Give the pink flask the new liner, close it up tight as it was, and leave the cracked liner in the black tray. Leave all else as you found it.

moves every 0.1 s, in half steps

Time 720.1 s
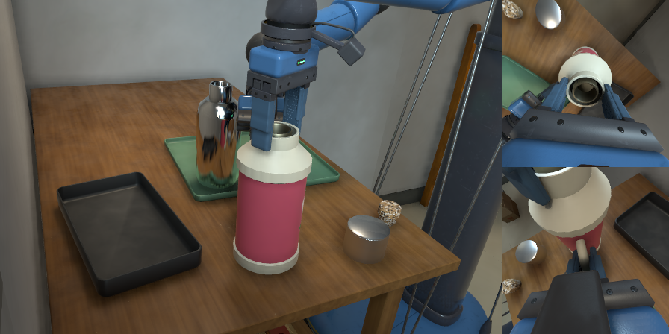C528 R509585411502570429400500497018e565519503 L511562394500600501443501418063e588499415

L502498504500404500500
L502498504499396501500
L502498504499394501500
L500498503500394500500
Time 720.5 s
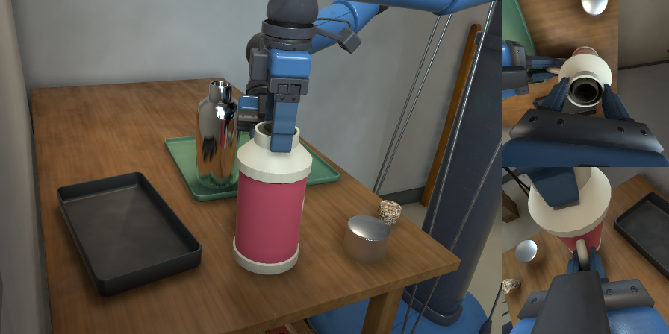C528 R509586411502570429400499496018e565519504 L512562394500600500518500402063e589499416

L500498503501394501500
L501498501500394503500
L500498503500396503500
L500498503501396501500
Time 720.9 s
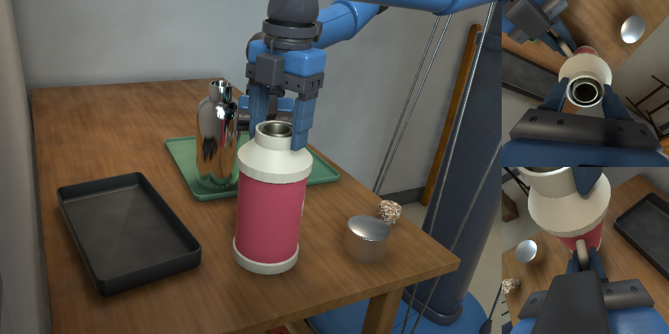C528 R509585411502571429400499496018e565519503 L512562394500600499584500445063e589500416

L500498503501396501500
L500496503500396503500
L499496501500396503500
L499496501500396503500
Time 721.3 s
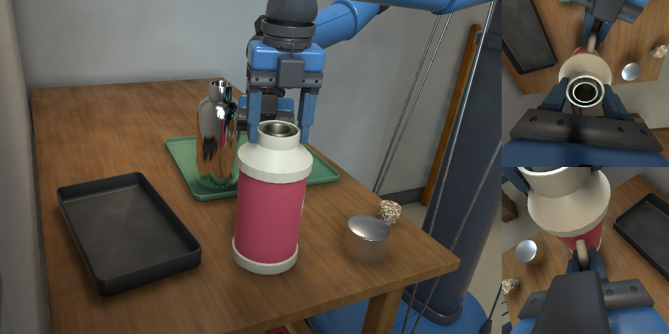C528 R509585411502570429400499497018e565519504 L512562394501600499598500522063e588499416

L500496500500396503500
L501496501499396501500
L501498501499396501500
L501498501497398503500
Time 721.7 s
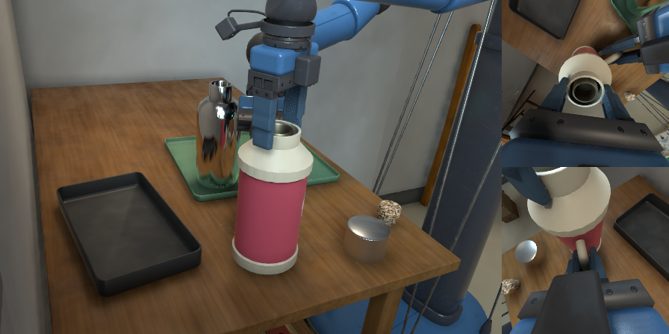C528 R509585411502570429400499496018e565519504 L512562394501600500552499585063e588499416

L500498500497400503514
L500498500499416501500
L500498500497438500500
L501498501496466502500
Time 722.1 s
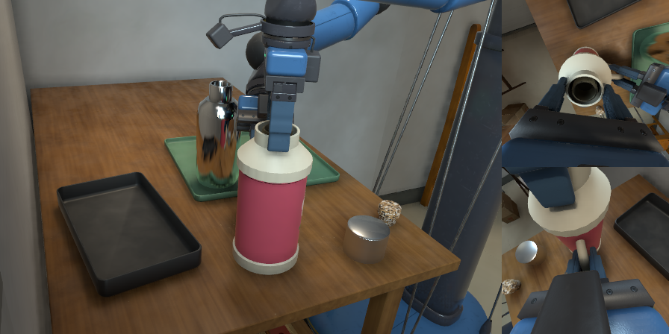C528 R509585411502570429400500497018e565519503 L512561394501600500498500600075e588499416

hold
L501500501
L500500500500500500500
hold
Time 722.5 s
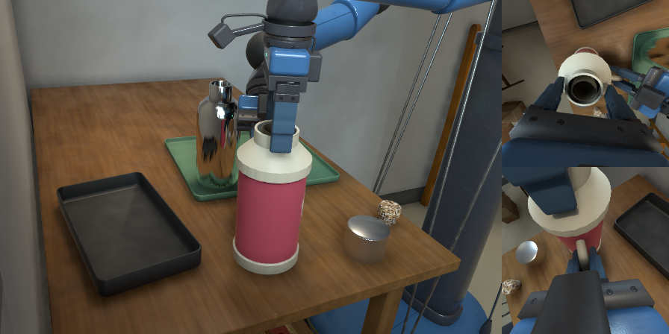C528 R509585411502570429400500497018e565519503 L512562394501600500496501600077e588499416

hold
hold
L501496501500524500500
L500496500500552500500
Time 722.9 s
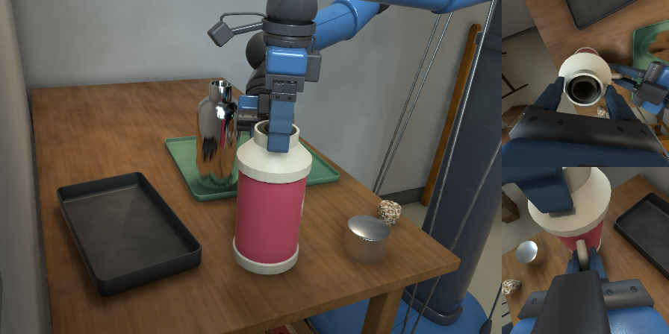C528 R509585411502570429400500497018e565519503 L512561394500600499509501600077e588499416

L500496500500576500500
L501496499500594500500
L501498499500602500500
L500500500500604500500
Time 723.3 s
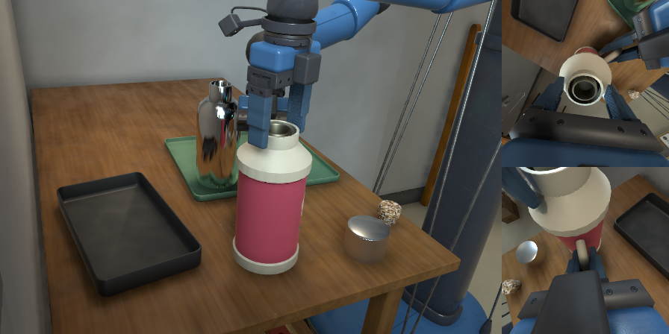C528 R509585411502570429400500497018e565519503 L512561393500600499573501569077e588499416

L500500500500604500500
L501498501500604500500
L501498501500604500500
L499498501500602500500
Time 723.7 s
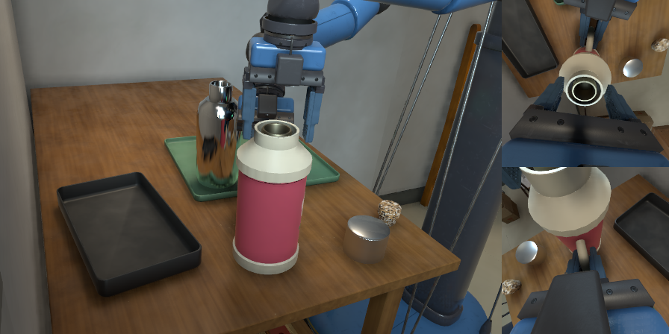C528 R509585411502570429400500497018e565519503 L512561393499600499600501495077e589500416

L500498500500602500500
L501500499500604500500
L503500500500604500500
L501498501500604500500
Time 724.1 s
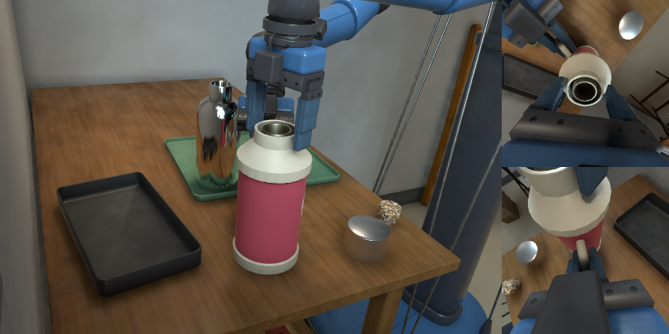C528 R509585411502570429400500497018e565519503 L512561393499600500566501425077e589500416

L500500500500602500500
L500500500500602500500
L499500501500604500500
L500500503500604500500
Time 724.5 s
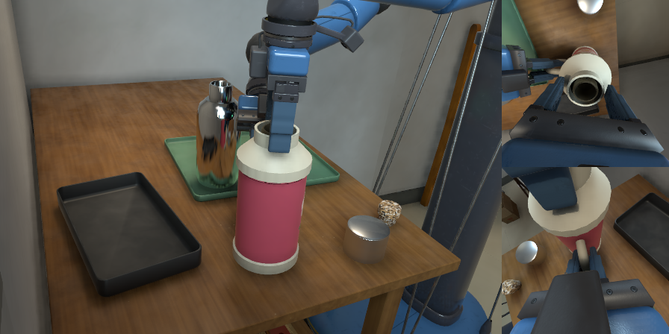C528 R509585411502570429400500497018e565519503 L511561393499600501492501400077e588499416

L501498501500604500500
L501498501500600500460
L501498501500582500460
L501500501500560500460
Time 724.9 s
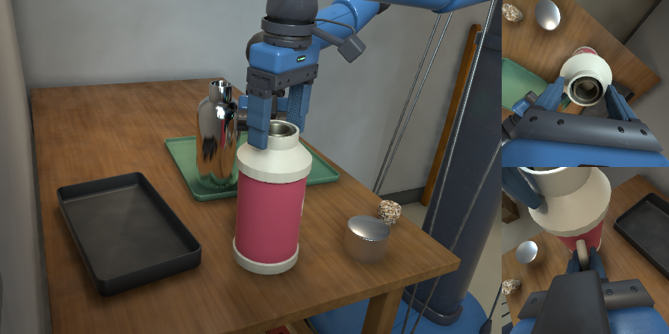C528 R509585411502570429400500497018e565519503 L511561394500600501435501424077e588499416

L500500500500534500500
L500498500500510500460
L501498501500500500490
L501498501500500500490
L501498501500500500490
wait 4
R500498500
hold
hold
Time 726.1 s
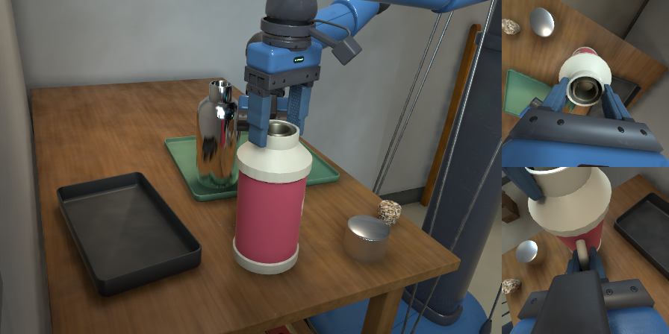C528 R509585411502570429400500496018e565519503 L511561393500600501424501435063e588499415

L501498501500476500500
L501498501500448500500
L501498501500424500500
L501498501500406500500
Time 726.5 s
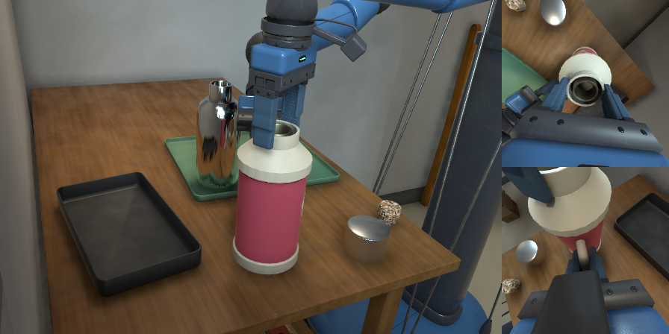C528 R509585411502570429400499496018e565519503 L511561393500600501452501412063e588499416

L500498503500398500500
L500498503500396500500
L500498503499396501500
L501498501500398503500
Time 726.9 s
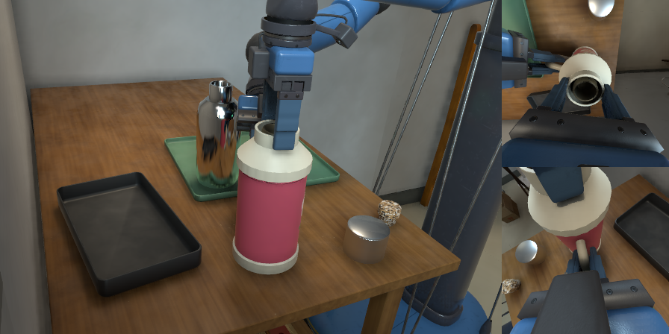C528 R509585411502570429400499496018e565519504 L511561393500600500520500402063e588499416

L501496501501396501500
L499496501501396501500
L499496501501396501500
L499496501500396503500
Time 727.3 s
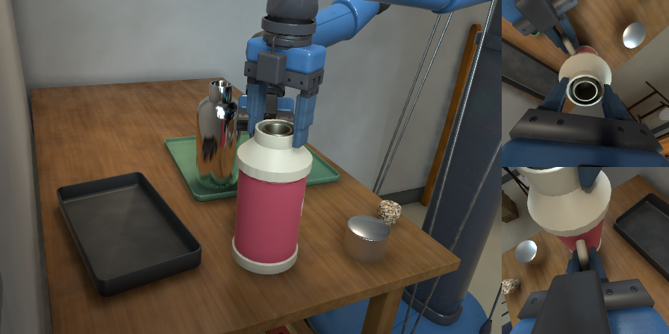C528 R509585411502570429400499496018e565519504 L512561393500600500589500455063e588499416

L499496501500398503500
L500494500500396503500
L501494501500396503500
L501496501499396501500
